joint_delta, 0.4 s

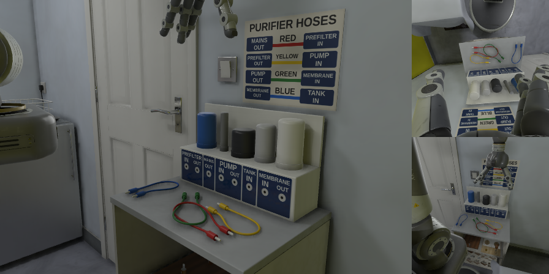R joints 16 -1 -2 105 -27 91 -136, 461 -134 474, 0 0 -100, 0 100 0, 152, tips 0 -92 176, 30 120 161, 0 90 178, -30 120 161. Torso joints 830. Camera 40 -728 394, 57 79 -21, 81 -59 0

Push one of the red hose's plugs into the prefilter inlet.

R478503520565540406583475t500516500i500505495m500482500r500505495
